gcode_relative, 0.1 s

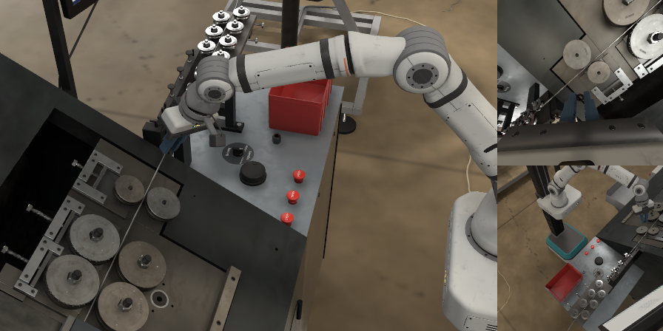R 782 116 350, 48 -2 -88, 54 79 28, 13. Camera 353 1171 1389, 17 -70 -70, -97 -24 0

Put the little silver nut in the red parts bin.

G91 G1 X-7.2 Y-22.7 Z-5.1 A2.1 B1.0 C-5.0 S8.1
